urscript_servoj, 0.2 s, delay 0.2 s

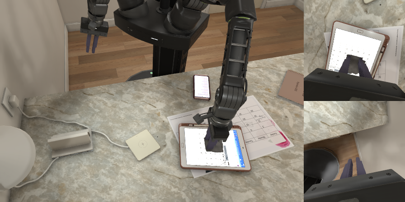R joints -19 20 5 129 -53 50 21, 425 -137 137, 18 -25 -95, 65 -70 31, 14. L joints 37 45 7 72 -26 55 -79, 531 510 36, 0 -1 -100, -86 -51 0, 28. Torso joints 532. Camera 1011 530 774, -56 -32 -76, -51 86 2
servoj([-0.3379, 0.3494, 0.0805, 2.2463, -0.9270, 0.8691, 0.3737]) # right
rq_move(222) # right
servoj([0.6505, 0.7794, 0.1196, 1.2536, -0.4526, 0.9629, -1.3781]) # left
rq_move(190) # left
set_torso([0.532])

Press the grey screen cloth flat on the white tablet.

servoj([0.6503, 0.7813, 0.1008, 1.2652, -0.4406, 0.9371, -1.3066]) # left
